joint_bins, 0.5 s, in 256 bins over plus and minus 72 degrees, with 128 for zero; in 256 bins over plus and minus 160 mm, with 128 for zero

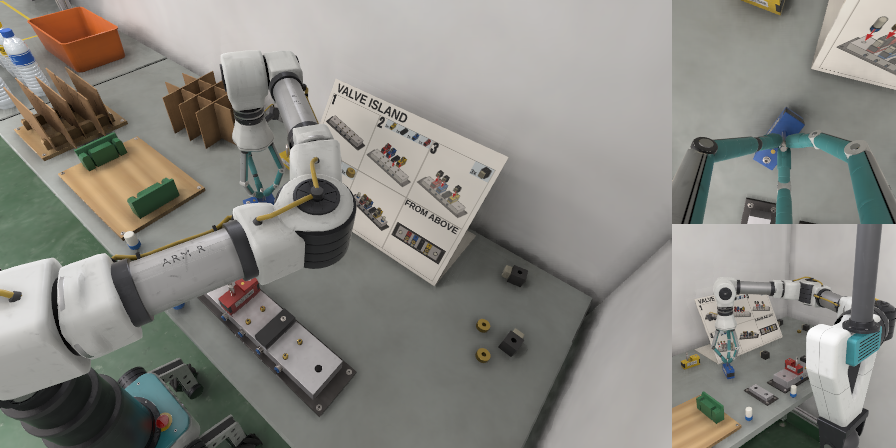R joints 92 25 -84 84 -92 95 -14, 562 -20 66, 0 0 -100, -29 -96 0, 3, tips 0 -8 198, 6 5 199, -6 4 198. Torso joints 303. Base. Camera 173 -570 696, 51 42 -75, 65 -76 2

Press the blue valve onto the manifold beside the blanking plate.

132 133 131 132 132 133 155 58 128 134 125 121 123 123 134 125 123 128 128 128 128
